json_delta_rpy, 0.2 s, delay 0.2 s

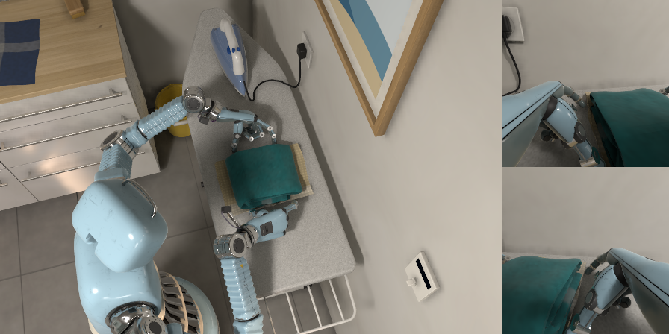R 498 130 904, 1 64 -76, 100 -2 0, 73, tips 16 22 126, 17 156 128, 7 69 81, -9 63 71, -21 61 63. L 501 360 905, -1 -64 -77, -100 1 0, 72, tips 16 -23 126, 16 -155 128, 7 -69 81, -9 -63 71, -21 -61 63. Camera 289 -427 2337, 11 44 -89, 97 -26 -1

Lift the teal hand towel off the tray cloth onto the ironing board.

{"right": {"position": {"x": 0.3, "y": 6.0, "z": 0.3}, "grip": 0.67}, "left": {"position": {"x": 0.2, "y": -6.1, "z": -0.2}}}
